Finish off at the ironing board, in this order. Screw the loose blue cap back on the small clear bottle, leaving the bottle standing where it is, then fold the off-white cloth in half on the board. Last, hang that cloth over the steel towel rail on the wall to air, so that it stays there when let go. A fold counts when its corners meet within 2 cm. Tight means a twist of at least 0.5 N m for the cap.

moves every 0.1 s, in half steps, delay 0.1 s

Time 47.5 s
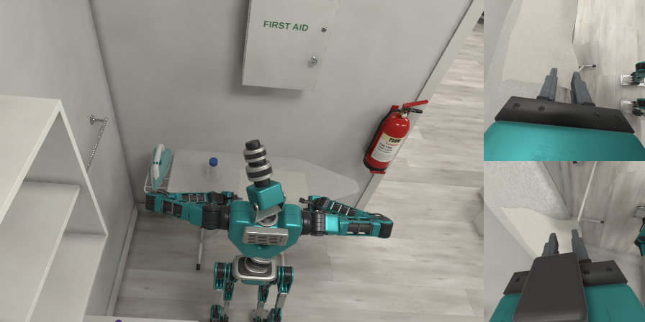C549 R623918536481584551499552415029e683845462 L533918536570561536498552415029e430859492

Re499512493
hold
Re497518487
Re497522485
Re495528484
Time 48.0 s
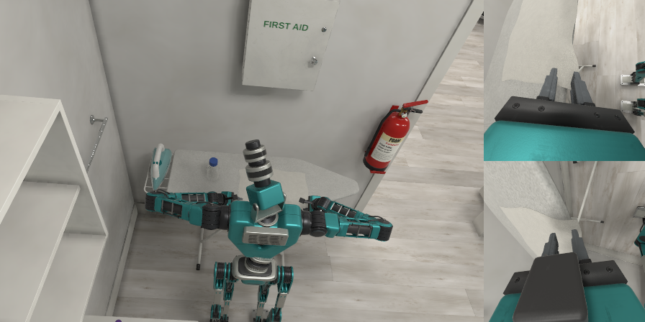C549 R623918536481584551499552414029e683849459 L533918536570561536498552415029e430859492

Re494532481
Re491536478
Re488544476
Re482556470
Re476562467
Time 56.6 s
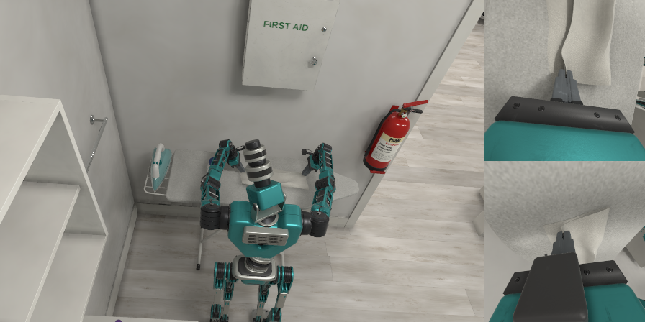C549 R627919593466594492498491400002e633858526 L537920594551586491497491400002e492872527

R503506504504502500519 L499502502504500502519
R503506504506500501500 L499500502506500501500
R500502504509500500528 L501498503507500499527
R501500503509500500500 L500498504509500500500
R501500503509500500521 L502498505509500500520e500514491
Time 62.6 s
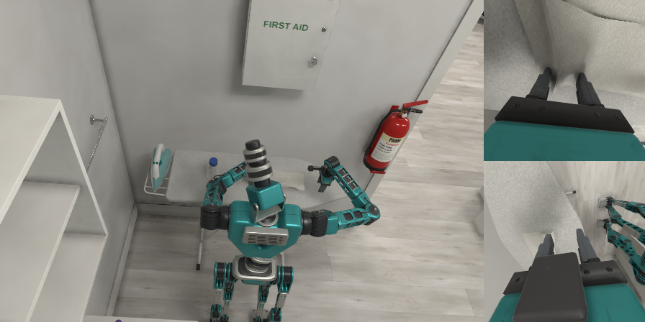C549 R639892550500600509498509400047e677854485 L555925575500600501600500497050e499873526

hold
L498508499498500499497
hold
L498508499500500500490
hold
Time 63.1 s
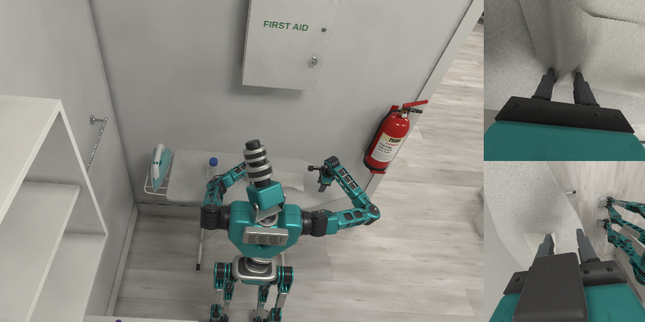C549 R639892550500600509498509400047e677854485 L555925575500600500600500498039e499874526

L498508499498502499496
hold
L498508499500500500490
L498508499500500500490
L498510499499500502490
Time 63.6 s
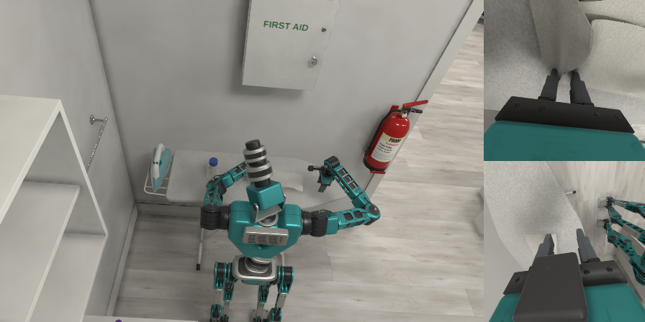C549 R639892550500600509498509400047e677854485 L555925575500600501600500497026e499874526

L498508499499500502490
L498510499498500499490
L498508499498500499490
L498508499499500502490
L498506499
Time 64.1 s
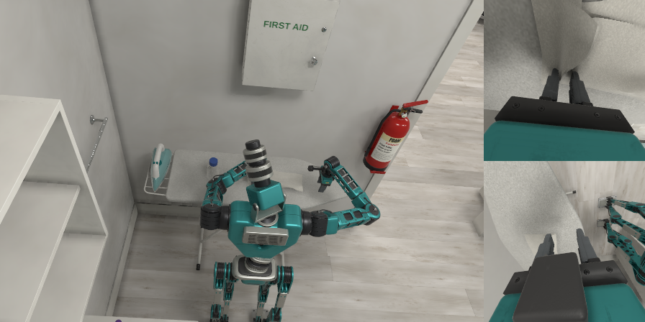C549 R639892550500600509498509400047e677854485 L555925575501600500600499497024e499873526

hold
L498504499
L498500499
hold
L497502496499500502490
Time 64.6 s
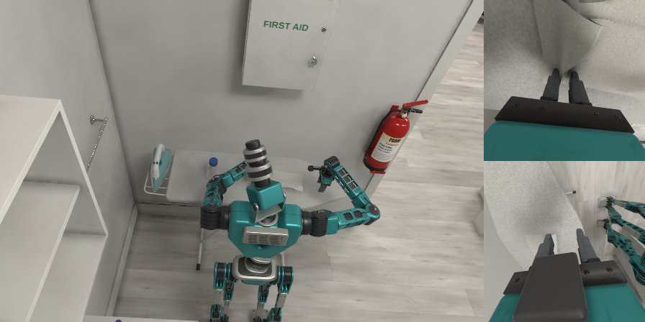C549 R639892550500600509498509400047e677854485 L555924575500600501600500497022e499873527

L497504496499500502490
L497504496497500501490
L497506496497500501491
L498504499500500500494
L498502499500500500495
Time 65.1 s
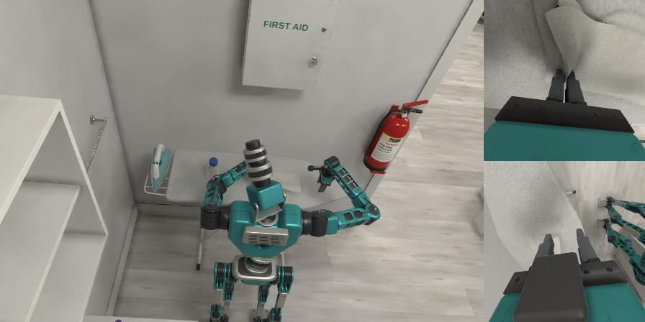C549 R639892550500600509498509400047e677854485 L555924575500600500600500498008e499873526

hold
hold
hold
L496490498
L496476495
L497456494
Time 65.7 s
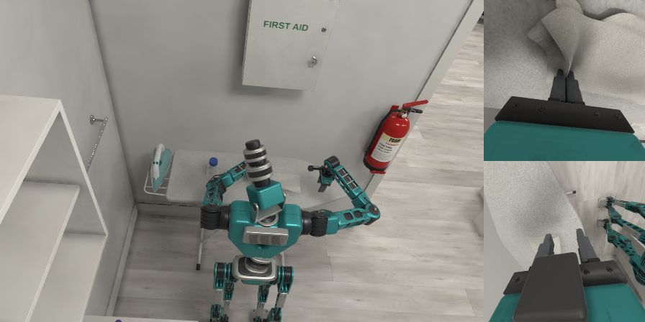C549 R639892551500600509498509400047e677854485 L554924575500600500600500498007e499873527

L496440491
L495432488
L493430487e483468516
L493430487e478454520
L494436490e478448520
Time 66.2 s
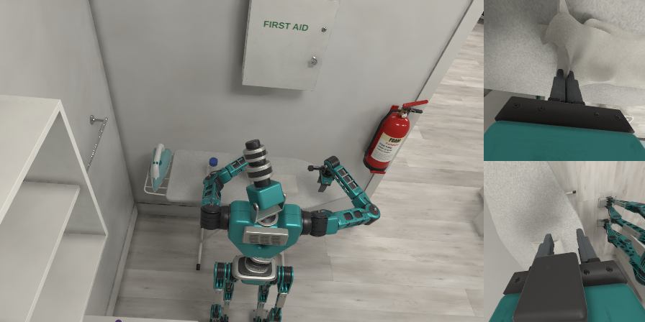C549 R639892550500600509498509400047e677854485 L553906572500600500600500498007e493865531

L496452491e485458515
L497470494e491474509
L499486497e495486504
L500496500
hold
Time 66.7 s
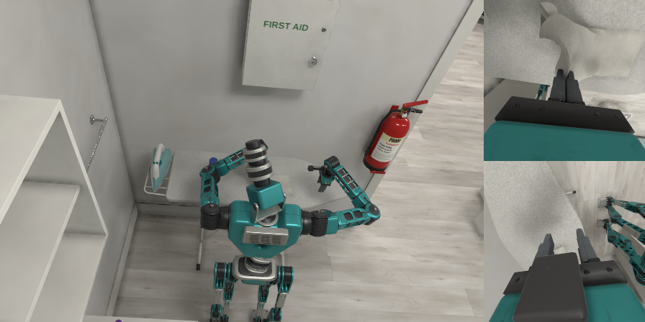C549 R639892550500600509498509400047e677854485 L552896570500600500600500498007e490858533

hold
hold
hold
hold
L503498499
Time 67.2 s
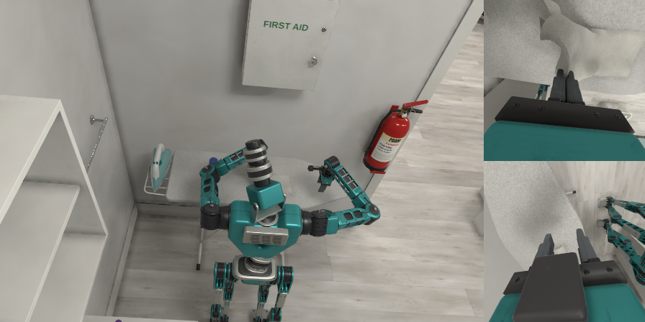C549 R639892550500600509498509400047e677854485 L552896570500600500600500498007e491858533

hold
L500500500
hold
hold
L498480499506500501500e493484505
L497458496511500501500e482464509
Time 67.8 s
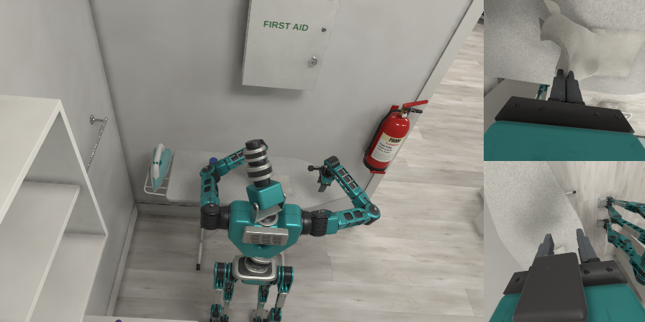C549 R639892551500600509498509400047e677854485 L552896570500600500600500498007e491858533

L493426492519500503500e473432513
L492402489524500506500e473406513
L491386486527500505500e472382506
L491380486529500506500e475368496
L489378486529500506500e483368485
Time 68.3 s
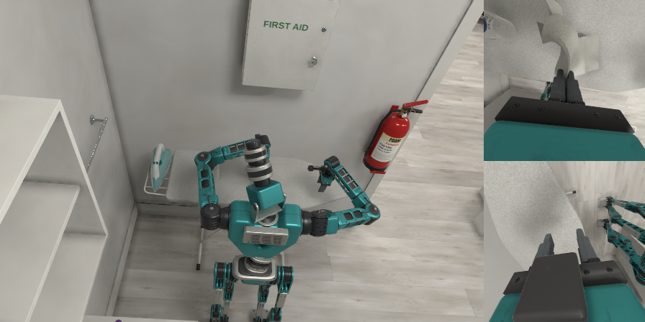C549 R639892551500600509498509400047e677854485 L550871567497597522600504498007e484837535

L489376486529500506500e486382475
L489376486529500504500e491388466
L484380487529500504500e489400460
L468392492529500506500e475414453
L445408498526500507500e456438455
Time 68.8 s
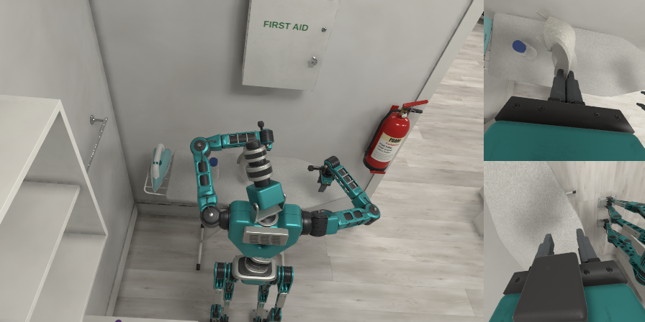C549 R639892550500600509498509400047e677854485 L545834563492586551600510500007e478800525

L419428505522500505500e432470458
L398446510521500502500
L387454514521500502500
L383454514522500505500
L383454514521498507500
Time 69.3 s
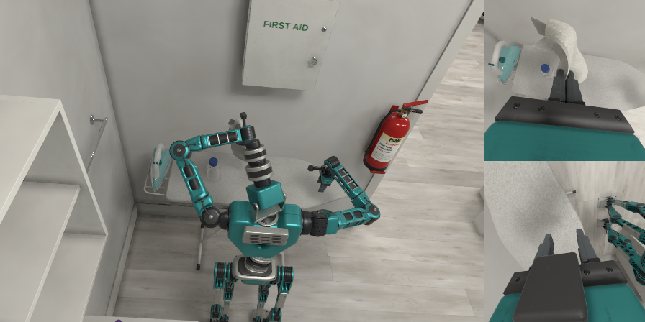C549 R639892550500600509498509400047e677854485 L520820566490574567599512502007e459798515

L384454512520498506500
L386458507519498507500
L390462499518496509500e436528440
L397468485516492517500e451520443
L403476470511488526500e460518450
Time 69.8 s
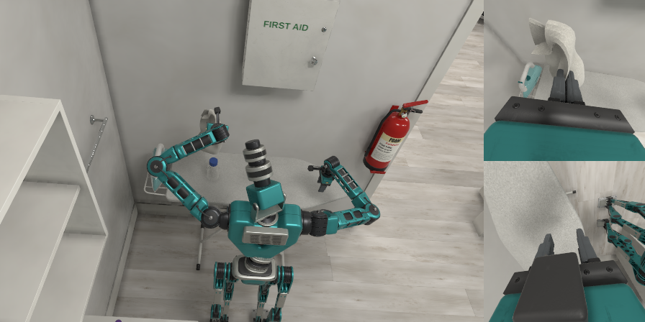C549 R639892550500600509498509400047e677854485 L486807566481558579597521508007e435806496

L407482461507486531500e469516455
L410484456506484532500
L412484452505482534500
L412482452505482534500
L412482452506484532500
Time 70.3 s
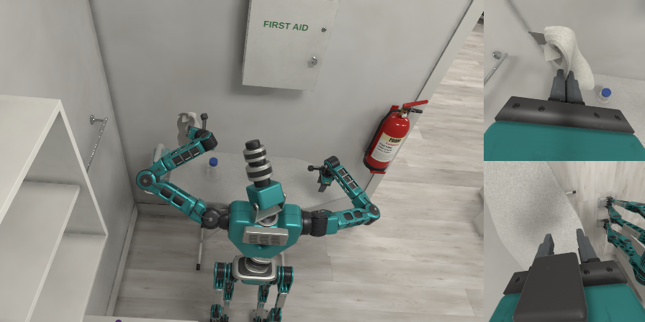C549 R639892550500600509498509400047e677854485 L461802554454543578584548524007e427813484

L411484450506484532500
L411482450505482534500
L413482451505482534500
L415482451506482532500
L413482451506484532500
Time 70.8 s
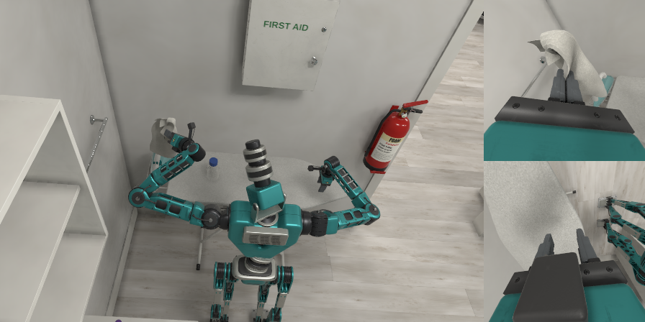C549 R639892551500600509498509400047e677854485 L439798542434523571563568537007e421823473

L414480449505484534500
L416480450505482534500
L419478451506482532500
L421474452502482530500
L426460455493480526500
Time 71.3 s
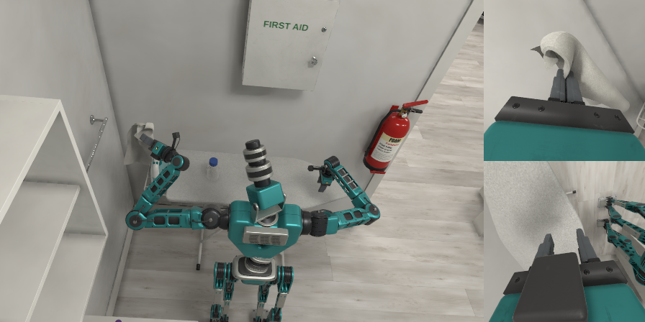C549 R639892550500600509498509400047e677854485 L413791526419495558530582549007e419843455

L432448458487478520500e501506498
L439438462484476514500e497484519
L446434465481474510500e496466529
L465452477485482508500
L481474488491490504500
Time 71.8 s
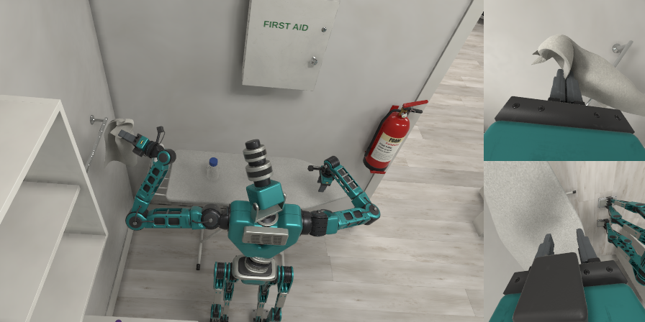C549 R639892551500600509498509400047e677853485 L398777517410491543510591540007e419841457

L487484491495492502500
L488484494496494503500
L488484492496494503500
L487484491496494503500e497488501
L488484492495494504500e501484494
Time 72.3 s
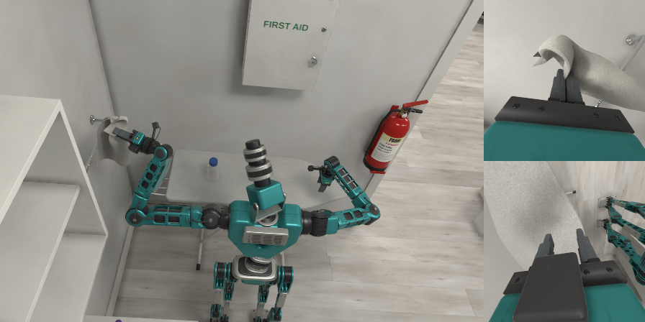C549 R639892550500600509498509400047e677853484 L394772515407491537505593536007e419837460

L488484492494494503500e500482491
L488484494495494502500e504482493
L488484494495494502500e504484493
L488482492494494503500e504482493
L487482491495494504500e505482491
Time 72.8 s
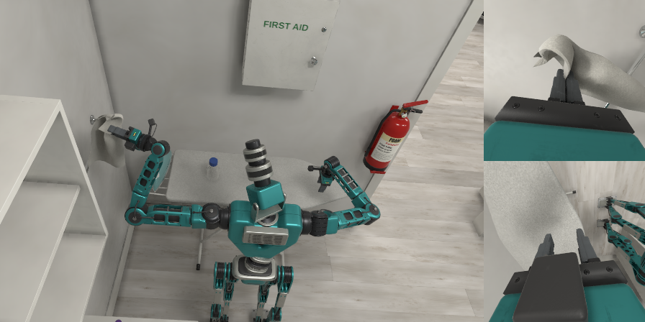C549 R639892550500600509498509400047e677853484 L390768513406491532501595531007e419833458

L487482491496494503500e504480488
L487482491495492502500e503480490
L487480491494492503500e503480490
L487480491494494503500e503482490
L487480491494494503500e505476487
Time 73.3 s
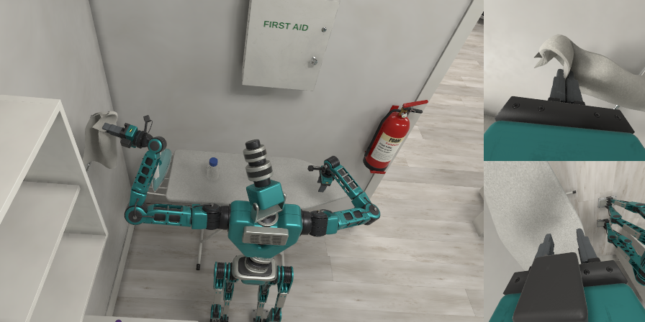C549 R639892550500600509498509400047e677854485 L386762510404490526497597525007e420826455

L474468484490488506500e512450463
L459448474485480508500e528414438
L451442473484480510500e537406441
L448454478486486509500e535428459
R500500500 L447474486493492505500e524458474
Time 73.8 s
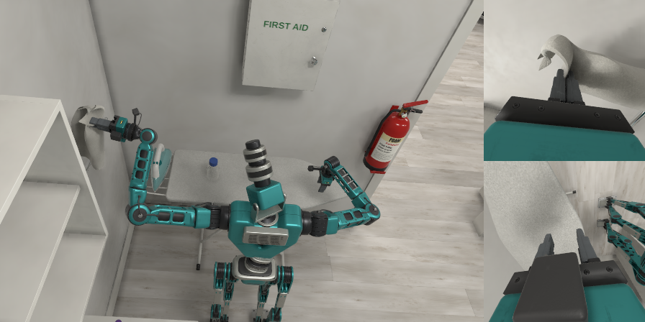C549 R639892550500600509498509400047e677854485 L376751505402486513488598513007e425810445

L445492494497496505500e515476483
L445500497499500506500e509488487
L447500497500500504500e506490492
L447500497500500504500e503494499
L446500499500500504500
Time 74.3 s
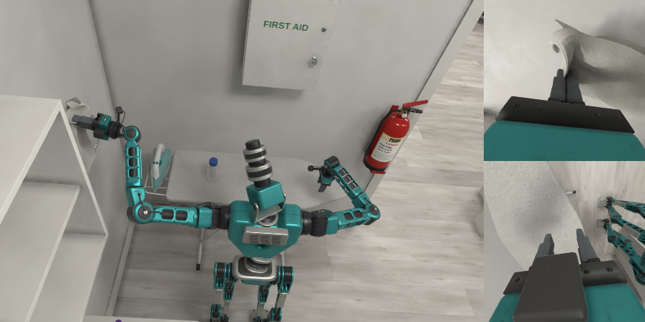C549 R639892550500600509498509400047e677854484 L361749503402482511483598510007e429803440

L449502498502500505500e498502508
L451502499e503490506
L462498499500500504500e504490505
L476498499
L487500500
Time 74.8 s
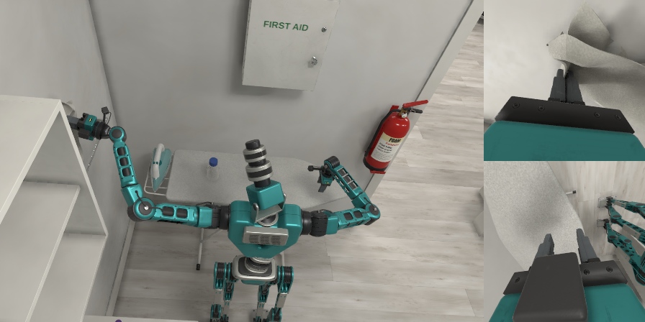C549 R639892550500600509498509400047e677854484 L349749503403478511479597511007e430801442

hold
L498500499
hold
hold
hold
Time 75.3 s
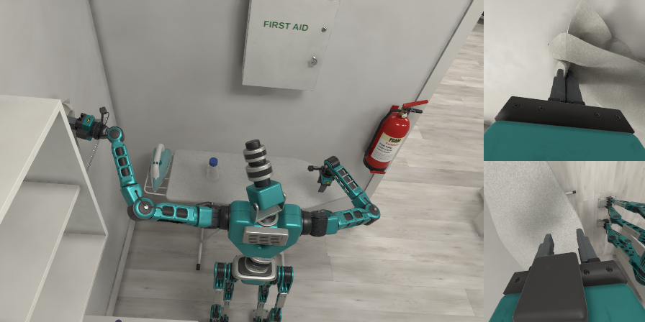C549 R639892550500600509498509400047e677854484 L347749503403478511479597511007e429802443

hold
hold
hold
hold
hold
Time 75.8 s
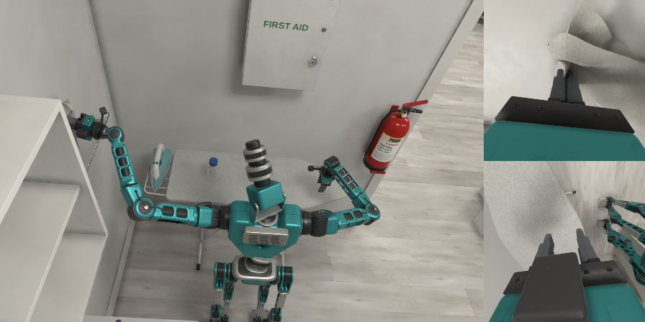C549 R639892550500600509498509400047e677854484 L347749503403478511479597511007e429802443

hold
hold
hold
hold
hold
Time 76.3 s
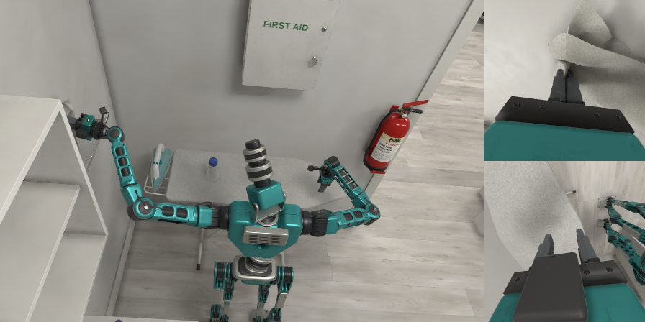C549 R639892550500600509498509400047e677854484 L347749503403478511479597511007e429802443

hold
hold
hold
hold
hold
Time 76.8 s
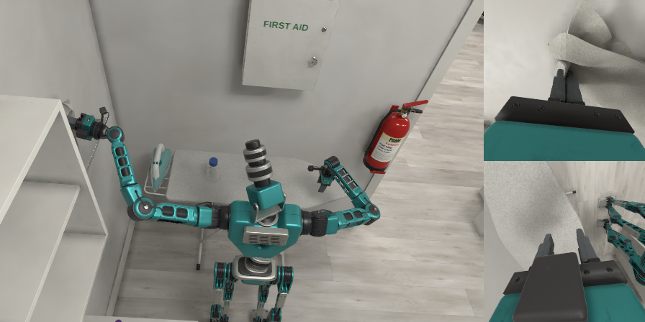C549 R639892550500600509498509400047e677854484 L347749503403478511479597511007e429802443

hold
hold
hold
hold
hold
hold
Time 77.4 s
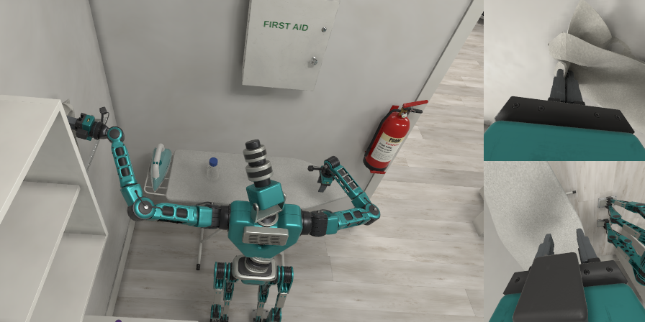C549 R639892550500600509498509400047e677854484 L347749503403478511479597511007e429802443

L500508500501500503500
L497516501e502504488
L493530501500500504500e503504481
L494540499500500509500e495520479
L496550500501500507500e495524479
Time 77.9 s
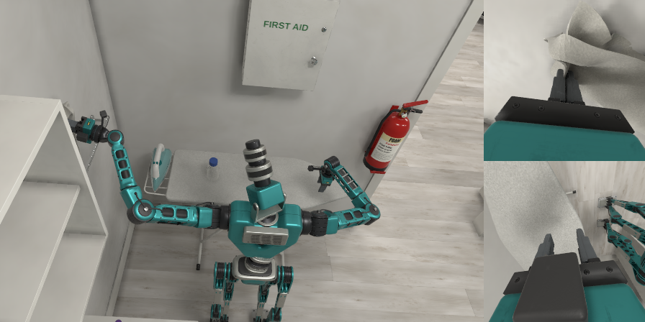C549 R639892550500600509498509400047e677853484 L347754503404475511476596511007e430803440

L496556503e509498478
L498558499501500498500e517484475
L501560498501500494500e515486479
L500560500500502487500e511494483
L499556502499504479500
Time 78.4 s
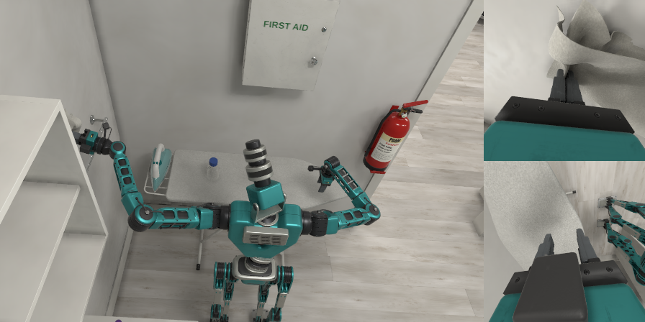C549 R639892550500600509498509400047e677854484 L346770503404476511477597512007e431803434

L502550501500506473500
L503546499501508467500
L504544500503508463500
L504544500503508463500
L504544500503508463500e498506495
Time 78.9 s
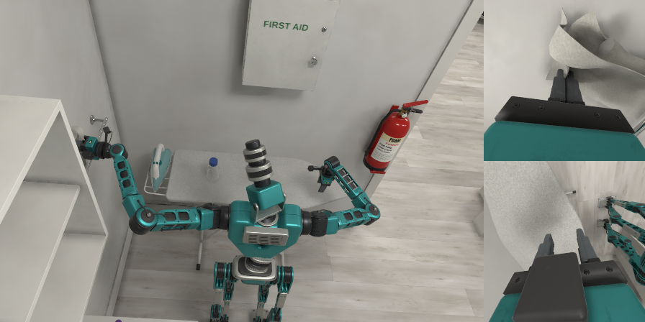C549 R639892550500600509498509400047e677854484 L347785503402507518510598514007e434802431

L505544498501508462500e495512497
L507546499500508464500e494512499
L511544501502508470500e496510498
L521544502501506476500
L530544498500502482500
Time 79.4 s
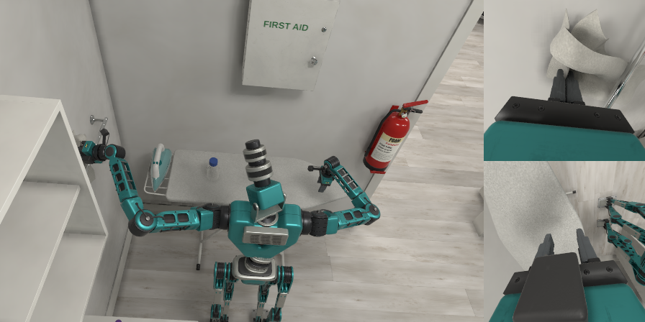C549 R639892550500600509498509400047e677854484 L349796503409534525538591514007e433805430

L539542498501500489500
L544544498498500495500
L546542499
L546542499500500496500
L544542498500500496500
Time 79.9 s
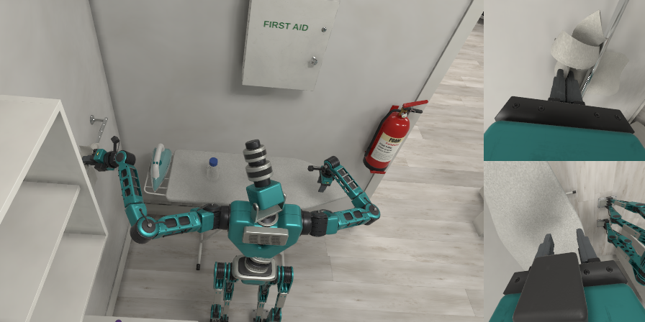C549 R639892550500600509498509400047e677854484 L361808503412540526545588514007e435807424

L541540499499500497500
L534542500499500497500
L525542499499500497500
L518540500
L512536502
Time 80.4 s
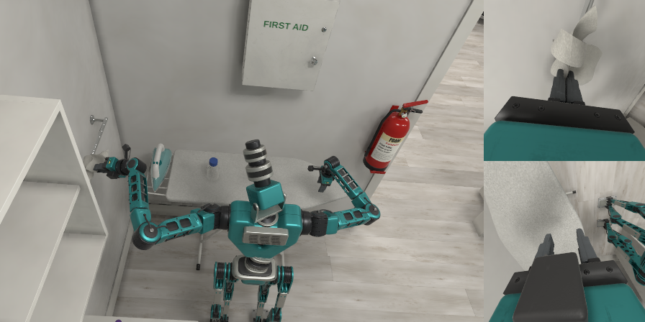C549 R639892550500600509498509400047e677854484 L371821502413542525547588513007e438809418

L507528499
L504518500
L503510499
L502504501
L500500500
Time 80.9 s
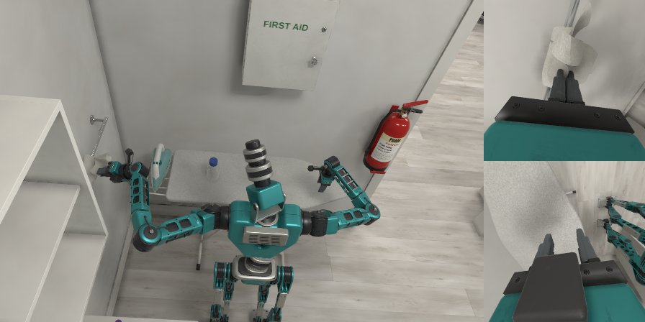C549 R639892550500600509498509400047e677854484 L372825502413543525547587513007e438809417

hold
hold
hold
hold
hold
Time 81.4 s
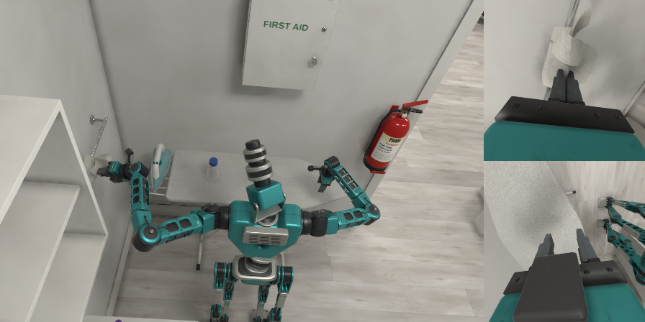C549 R639892550500600509498509400047e677854484 L372825502413543525547587513007e438809417

hold
hold
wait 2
L500504500
L500508500
L502514501
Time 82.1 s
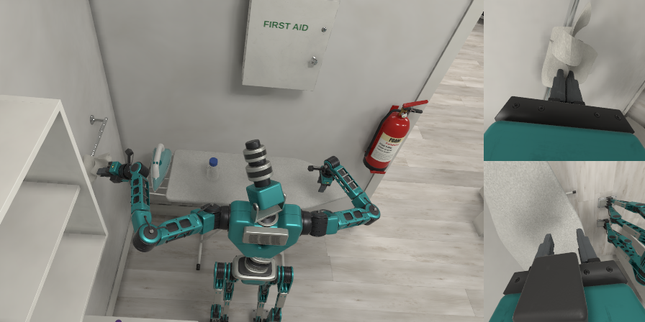C549 R639892550500600509498509400047e677854484 L372826502413543525547587513007e438809417

L503518499
L503520499
L503518499
L502514501
L502510501
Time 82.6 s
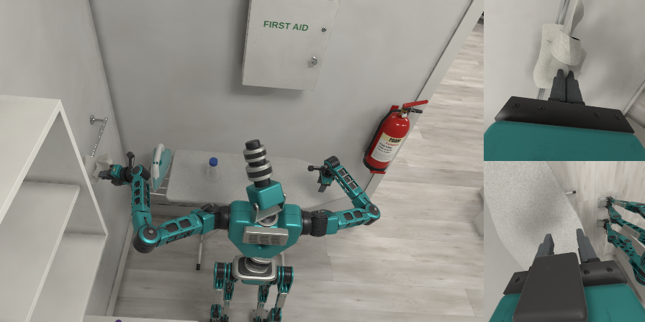C549 R639892550500600509498509400047e677854484 L373830502413542525547587513007e438810417

hold
L500502500
hold
hold
hold
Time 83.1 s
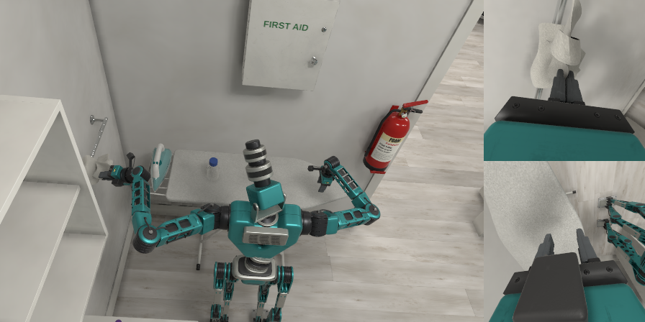C549 R639892550500600509498509400047e677854484 L373831502413543525547587513007e438811417

L502500501500500500505
L504500500500500500517
L507500499
L507498499500500500523
L510498498
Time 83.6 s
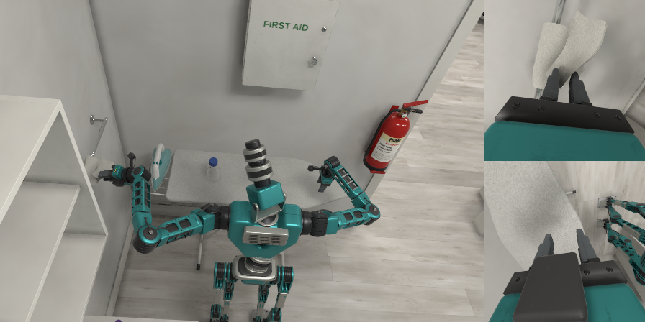C549 R639892550500600509498509400047e677854484 L374831502413543525547587513032e438810417

L515500497500500500511
L531498491e507506486
L548494489501500498503e505520482
L558492492e497532487
L562494498e493526496
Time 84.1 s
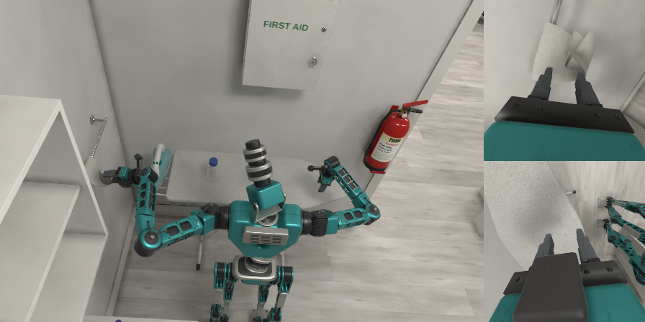C549 R639892550500600509498509400047e677854484 L383830500413543526547587513046e439812414

L570492516e485506517
L577488533
L568490535
L549494527500500500504
L526498516
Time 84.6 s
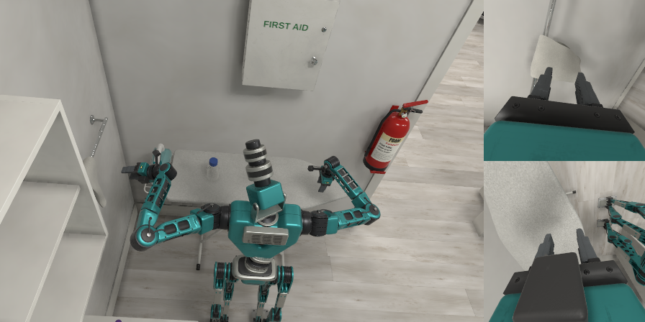C549 R639892550500600509498509400047e677854484 L401828506413543526547587513046e435814419

hold
L499502502498500499497
hold
L500500500
hold
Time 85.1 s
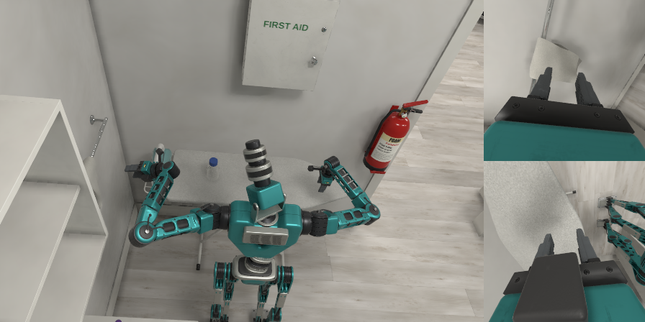C549 R639892550500600509498509400047e677854484 L403828507414543525547587513047e433813423

hold
hold
hold
hold
hold
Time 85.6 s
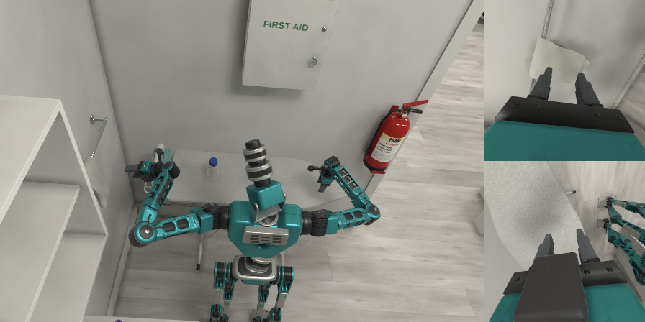C549 R639892550500600509498509400047e677854484 L403828507414543525547587513047e433813423

hold
hold
hold
hold
hold
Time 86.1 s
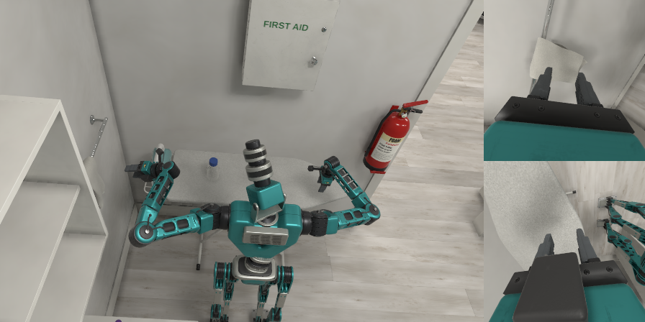C549 R639892550500600509498509400047e677854484 L403828507414543525547587513047e433813423

hold
hold
hold
hold
hold
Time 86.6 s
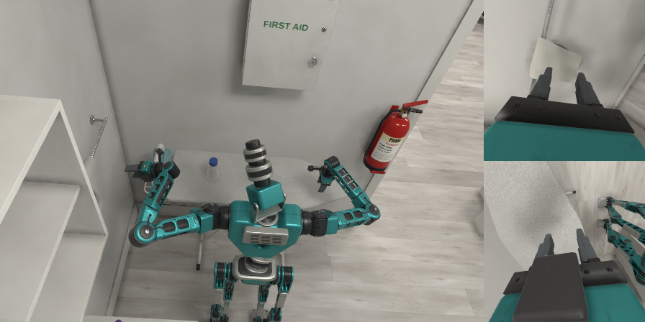C549 R639892550500600509498509400047e677854484 L403828507414543525547587513047e433813423

hold
hold
hold
hold
hold
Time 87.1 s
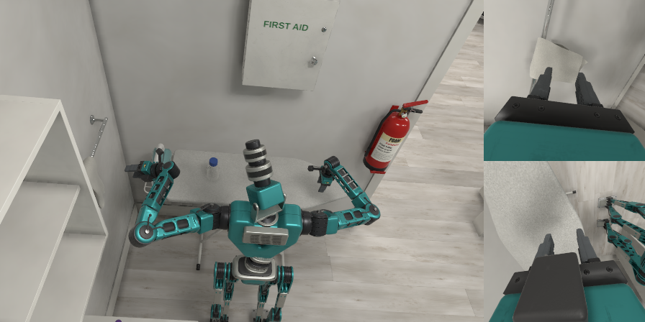C549 R639892550500600509498509400047e677854484 L403828507414543525547587513047e433813423

hold
hold
hold
hold
hold
